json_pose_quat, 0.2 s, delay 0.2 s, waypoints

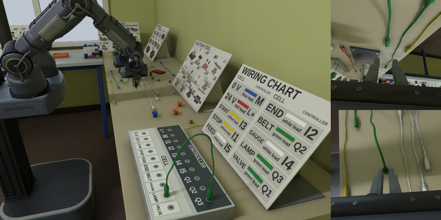R 541 -71 861, 3 51 -86, 100 -3 1, 11. L 496 219 859, -11 67 -73, -99 -16 0, 26. Base. Camera 379 -1270 1267, 23 88 -42, 97 -26 0
{"right": {"position": [0.541, -0.071, 0.861], "rotation": [0.179, -0.691, -0.672, -0.195], "gripper": 0.011}, "left": {"position": [0.496, 0.219, 0.859], "rotation": [0.237, -0.710, 0.601, 0.281], "gripper": 0.026}, "base": [0.000, 0.000, 0.000]}

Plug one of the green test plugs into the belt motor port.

{"right": {"position": [0.541, -0.068, 0.866], "rotation": [0.221, -0.683, -0.656, -0.234], "gripper": 0.000}, "left": {"position": [0.495, 0.216, 0.850], "rotation": [0.263, -0.697, 0.590, 0.311]}}
